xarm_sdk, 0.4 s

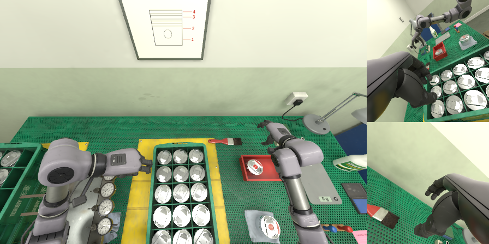R 526 -394 233, 26 -1 -97, 97 -2 26, 70, tips 15 4 124, 24 89 125, 5 89 125, -11 40 66, -27 37 59. L 330 150 333, 5 -17 -98, -26 95 -18, 28, tips 15 -26 125, 22 -69 125, 5 -68 125, -11 -40 66, -27 -38 59. Base. Head 0 58. Camera 229 0 829, 53 0 -85, 0 -100 0
right.set_servo_cartesian([525.8, -393.9, 232.7, 165.1, 0.2, 88.7])
right.set_gripper_position(621)
right.move_thumb(14.8, 3.9, 124.5)
right.move_index(24.3, 89.1, 125.4)
right.move_middle(5.0, 88.9, 125.3)
right.move_ring(-11.3, 40.1, 65.8)
right.move_little(-27.0, 37.3, 59.0)
left.set_servo_cartesian([330.2, 150.3, 333.2, -169.9, 0.2, -164.8])
left.set_gripper_position(247)
left.move_thumb(14.9, -25.6, 124.6)
left.move_index(22.4, -68.7, 125.0)
left.move_middle(5.0, -68.3, 125.4)
left.move_ring(-11.3, -39.8, 66.1)
left.move_little(-27.0, -37.6, 59.2)
base.move(0.0, 0.0, 0.0)
head.move(-0.1, 58.0)

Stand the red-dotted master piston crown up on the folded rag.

finish()
